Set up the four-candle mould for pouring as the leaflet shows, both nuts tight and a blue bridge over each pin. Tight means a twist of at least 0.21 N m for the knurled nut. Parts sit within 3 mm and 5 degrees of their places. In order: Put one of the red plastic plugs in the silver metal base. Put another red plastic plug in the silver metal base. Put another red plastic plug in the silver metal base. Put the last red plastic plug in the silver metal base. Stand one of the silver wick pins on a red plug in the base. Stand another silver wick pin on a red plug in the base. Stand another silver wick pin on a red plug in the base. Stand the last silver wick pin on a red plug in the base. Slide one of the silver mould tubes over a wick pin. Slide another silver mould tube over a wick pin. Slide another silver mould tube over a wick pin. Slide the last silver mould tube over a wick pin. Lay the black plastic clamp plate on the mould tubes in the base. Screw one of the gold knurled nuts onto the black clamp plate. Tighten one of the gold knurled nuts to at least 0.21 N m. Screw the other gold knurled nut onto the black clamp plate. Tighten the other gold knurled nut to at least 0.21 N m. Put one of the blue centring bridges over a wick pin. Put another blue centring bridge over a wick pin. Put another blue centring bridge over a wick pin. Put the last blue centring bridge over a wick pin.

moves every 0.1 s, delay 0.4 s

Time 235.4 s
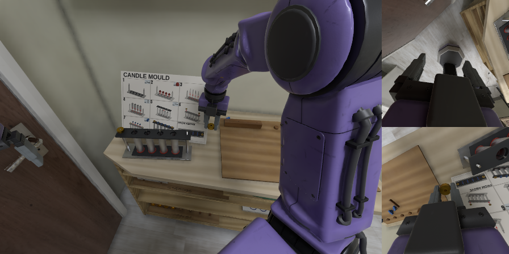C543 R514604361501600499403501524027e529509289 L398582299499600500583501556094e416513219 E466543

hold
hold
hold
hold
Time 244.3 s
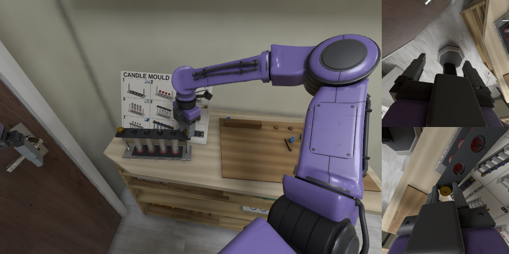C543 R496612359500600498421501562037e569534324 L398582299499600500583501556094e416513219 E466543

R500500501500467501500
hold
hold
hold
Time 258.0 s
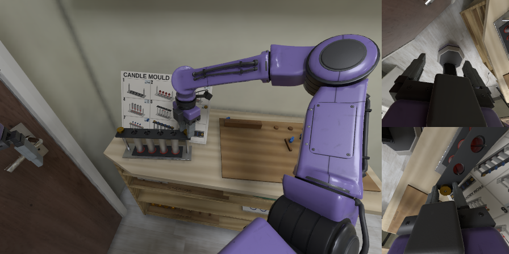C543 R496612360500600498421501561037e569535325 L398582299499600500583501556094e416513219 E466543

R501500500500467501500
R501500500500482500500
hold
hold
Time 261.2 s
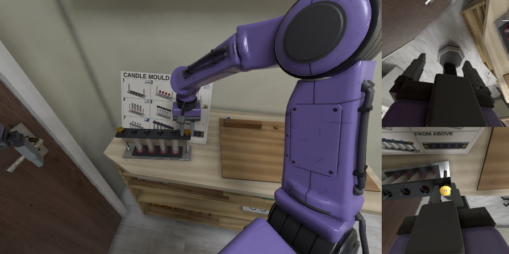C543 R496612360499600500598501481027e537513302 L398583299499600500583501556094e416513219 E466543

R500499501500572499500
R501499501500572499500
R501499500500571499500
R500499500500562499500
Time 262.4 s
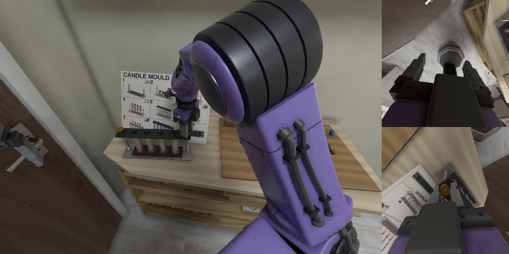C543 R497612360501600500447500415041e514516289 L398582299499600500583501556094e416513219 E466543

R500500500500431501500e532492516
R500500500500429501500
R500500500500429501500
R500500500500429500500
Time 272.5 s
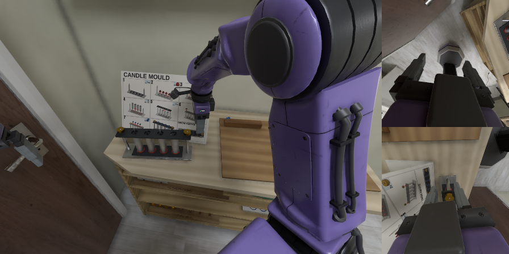C543 R514608363500600500505500400043e530510292 L398582299499600500583501556094e416513219 E466543

R572515510500506499500
R572515510500506499500e533506519
R573514510500506499500
R574513511500506499500
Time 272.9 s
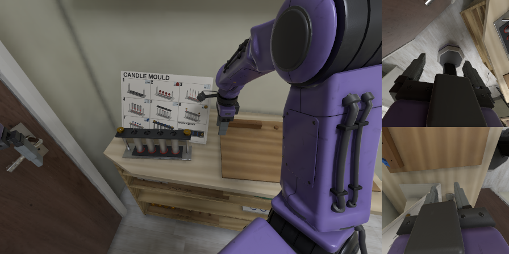C543 R536614366500600500498500400048e538511298 L398582299499600500583501556094e416513219 E466543

R575512512500506499504
R575510513500506499500e527515521
R574508513501506499500e526517521
R574507513501506499500
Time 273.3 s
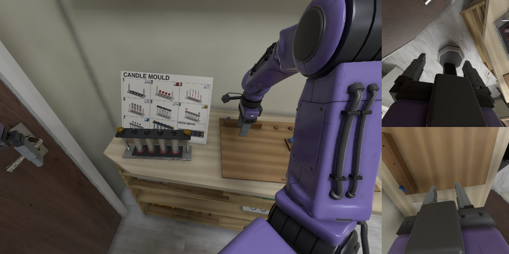C543 R559618370500600500492500400048e549513304 L398582299499600500583501556094e416513219 E466543

R574507513501506499500
R574508513500506499500
R574508513500506499504
R575508513500506499500
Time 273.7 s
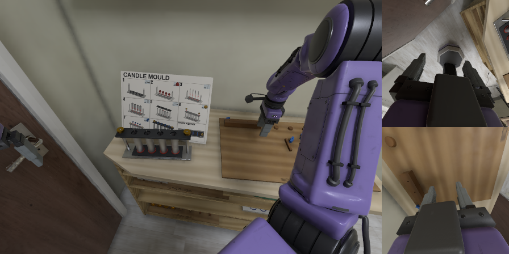C543 R582621373500600500485500401052e559518310 L398582299499600500583501556094e416513219 E466543

R575508513501506499500
R574510512501506499500
R568513509501506499500
R550518507
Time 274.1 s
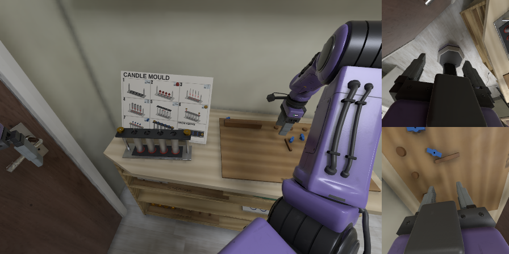C543 R605624378500600499479499402056e570526316 L398582299499600500583501556094e416513219 E466543

R531521504501503499503
R515517502
hold
R502503501500500500496
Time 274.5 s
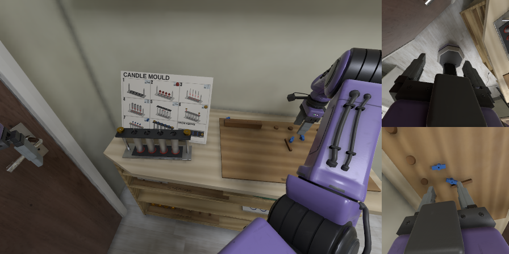C543 R627627381500600499472500404056e582538320 L398582299499600500583501556094e416513219 E466543

R500500501500500500500
hold
hold
hold
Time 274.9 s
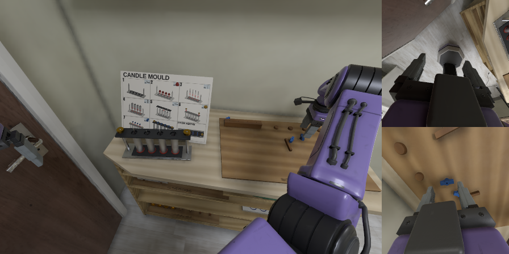C543 R633632381501600500471500404059e585542322 L398582299499600500583501556094e416513219 E466543

hold
hold
hold
R500508497
R500515494
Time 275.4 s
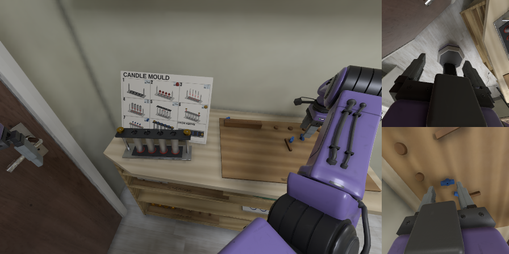C543 R633632382501600500471500404055e585543322 L398582299499600500583501556094e416513219 E466543

R500522494
R500522496
R500516498
R500509499
hold
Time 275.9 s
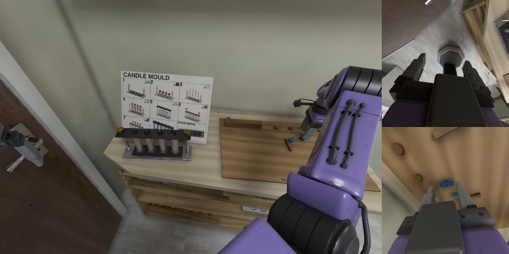C543 R633636381501600500471500404055e585543322 L398582299499600500583501556094e416513219 E466543

hold
hold
R500500500500500500460
R500500500500500500460
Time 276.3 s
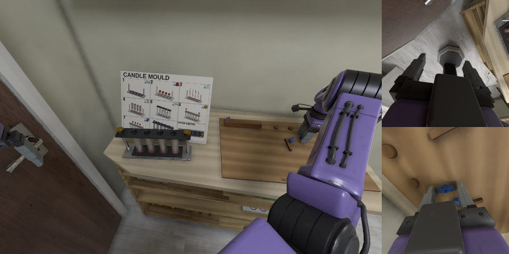C543 R633640380501600500471500404055e586545323 L398582299499600500583501556094e416513219 E466543

R500500500500500500460
R500500500500500500490
R500500500500500500490
R500500500500500500490
hold
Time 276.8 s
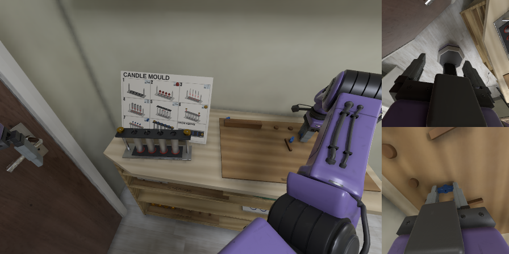C543 R633640380501600500471500404037e586545323 L398582299499600500583501556094e416513219 E466543

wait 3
R497489500
R492478499
R474471497
R455471494500498500500
R439473492e464457487
R431476491500497500500e461458485
R428479491500497500500
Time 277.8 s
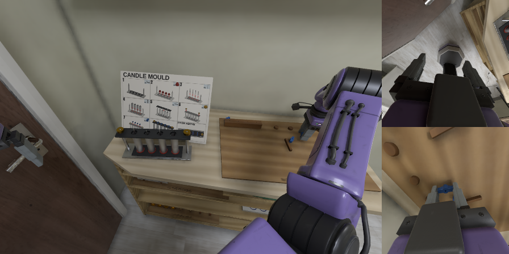C543 R630636380501600500471500404037e583541322 L398582299499600500583501556094e415513219 E466543

R427481491499497501500
R426482492499497501500
R425483492499497501500
R424483492499497500500
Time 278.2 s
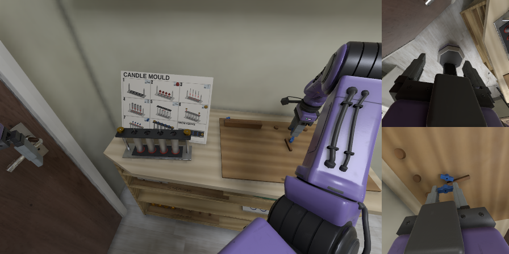C543 R611628378501600501473501404037e571528317 L398582299499600500583501556094e416513219 E466543

R424484491499497500500
R425484490499496500500
R425485491
R426484491500497501500
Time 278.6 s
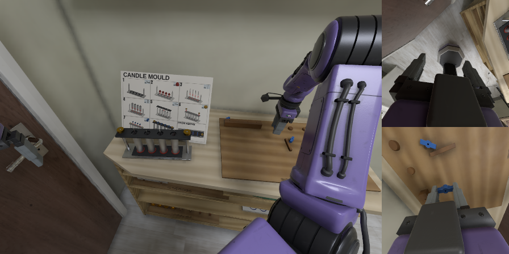C543 R588622376501600501476501403037e558519312 L398582299499600500583501556094e416513219 E466543

R426483492500497501500e468490478
R426482493500496501500
R426483493
R426483492499497501500
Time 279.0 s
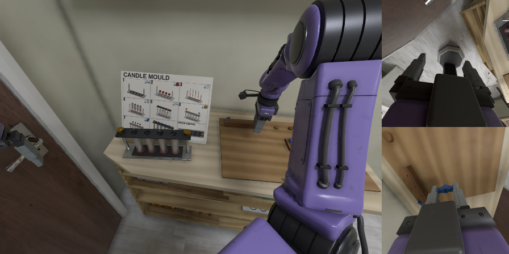C543 R564617373502600500479501402037e544514306 L398582299499600500583501556094e416513219 E466543

R426483491499497501500
R426483492499496501500
R426482493
R426482493500496500500
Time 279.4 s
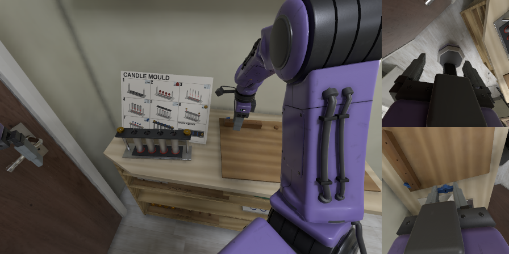C543 R541611371501600501483501402037e534512299 L398582299499600500583501556094e416513219 E466543

R426482493
R425483493500497501500
R424483493500497501500
R424484492499496501500e482508499
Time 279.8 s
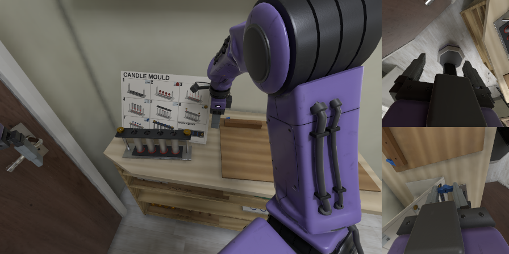C543 R519606368501600500486501401037e525512294 L398582299499600500583501556094e416513219 E466543

R424485492e486509504
R425484491500497501500
R426485491500497501500
R426488490500497501500e483516512
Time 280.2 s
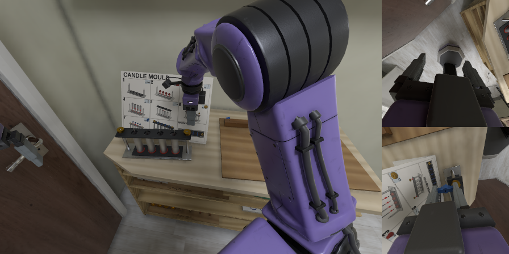C543 R495600366501600501489501401037e517515291 L398582299499600500583501556094e416513219 E466543

R430494491500497500500e482519516
R446505493
R467513497500498501500
R484514499500499501500
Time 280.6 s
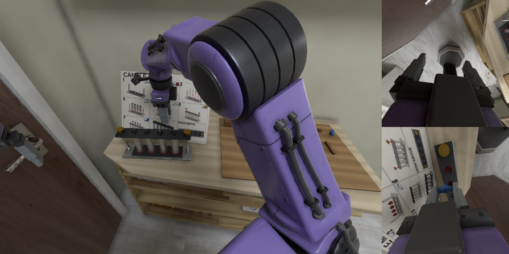C543 R472596364501600500493500400037e512519293 L398582299499600500583501556094e416513219 E466543

hold
hold
hold
hold
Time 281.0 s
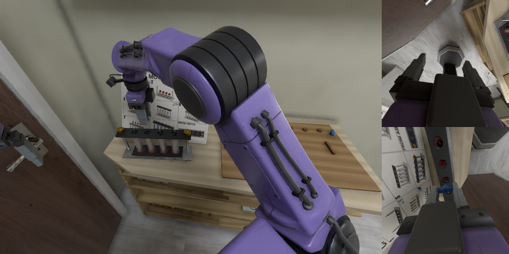C543 R458598362501600500495500400037e507523297 L398582299499600500583501556094e416513219 E466543

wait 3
R500502499
R500504499
R500506499
R500507499
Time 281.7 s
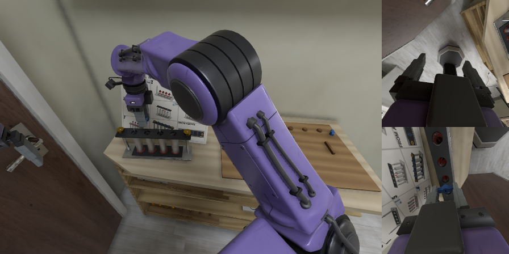C543 R457599362501600500495500400037e507524297 L398582299499600500583501556094e416513219 E466543

R500507499500501500500
R500508499
R500508499
R500508499
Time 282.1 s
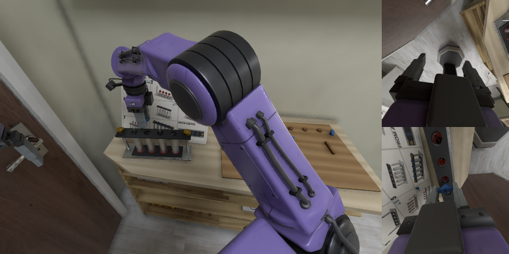C543 R457600362501600500495500400037e507524297 L398582299499600500583501556094e416513219 E466543

R500507499e501500503
R500507500e502500504
R500507500e502500504
R500507501e502501504
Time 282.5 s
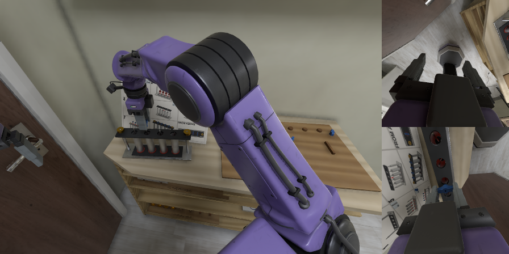C543 R457603361501600500494500400037e506525297 L398582299499600500583501556094e416513219 E466543

R500507500e501501503
R500507500e501502503
R500507501e500502503
R500508501e500503503
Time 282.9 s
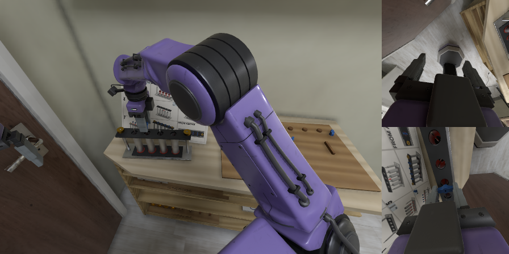C543 R457605361501600500494500400037e506525298 L398583299499600500583501556094e416513219 E466543

R500507502
R500507502
R500507502
R500507501
